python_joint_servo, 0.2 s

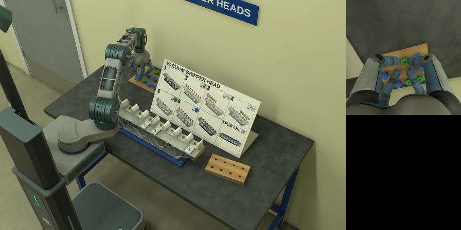R joints 37 -59 50 62 0 68 -8, 658 90 89, 0 0 -100, 87 50 0, 34, tips 0 -27 157, 25 0 157, 0 26 157, -25 0 157. Torso joints 591. Base. Camera -648 -1170 1579, 55 44 -71, 60 -80 -3
arm.servo_j([0.639, -1.022, 0.866, 1.087, -0.006, 1.191, -0.132])
arm.gripper.move(0.034)
arm.move_thumb(0.000, -0.027, 0.157)
arm.move_index(0.025, 0.000, 0.157)
arm.move_middle(0.000, 0.026, 0.157)
arm.move_ring(-0.025, 0.000, 0.157)
torso.move(0.591)
base.move(0.000, 0.000, 0.000)

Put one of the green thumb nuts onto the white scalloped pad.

arm.servo_j([0.604, -0.974, 0.918, 1.037, 0.008, 1.190, -0.280])
arm.gripper.move(0.036)
arm.move_thumb(0.000, -0.028, 0.157)
arm.move_index(0.027, 0.000, 0.157)
arm.move_middle(0.000, 0.027, 0.157)
arm.move_ring(-0.027, 0.000, 0.157)
